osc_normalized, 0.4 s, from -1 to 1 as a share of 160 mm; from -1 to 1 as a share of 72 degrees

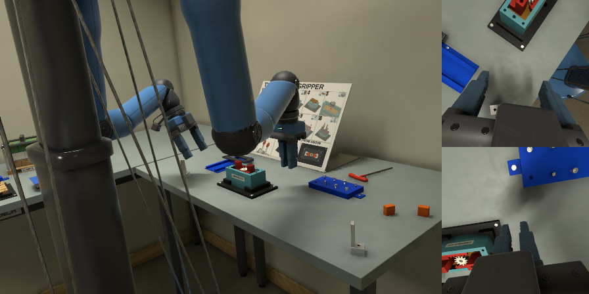R 442 -112 886, 0 0 -100, -15 -99 0, 16. L 359 190 908, 11 -43 -90, -97 -25 0, 80. Base. Camera -410 -699 1238, 68 68 -27, 68 -72 -10

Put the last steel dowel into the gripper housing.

[0.064, -0.087, -0.009, 0.003, 0.001, 0.230, 0.65, 0.000, 0.000, 0.000, 0.000, 0.000, 0.000, -0.71, 0.000, 0.000, 0.000]
